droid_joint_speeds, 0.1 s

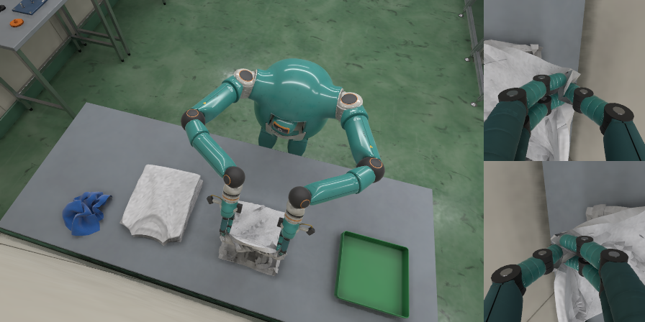R joints 117 51 -74 80 -110 75 57, 706 -118 213, 58 1 -82, -82 0 -58, 0, tips 0 -10 146, 12 3 147, -12 5 147. L joints 115 47 -70 76 -112 77 56, 713 100 212, 57 -1 -82, 82 0 57, 0, tips 0 7 146, 12 -6 148, -12 -4 147. Torso joints 405. Base. Camera 925 5 1218, -45 -13 -88, -29 96 1

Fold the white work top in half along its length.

[0.15, 0.15, 0.09, 0.29, 0.11, 0.24, 0.11, 1.00, 0.000, 0.000, 0.000, 0.000, 0.000, 0.000, 0.000, 0.000, 0.000, 0.13, 0.17, 0.09, 0.30, 0.11, 0.23, 0.11, 1.00, 0.000, 0.000, 0.000, 0.000, 0.000, 0.000, 0.000, 0.000, 0.000, -0.002, 0.000, 0.000, 0.00]
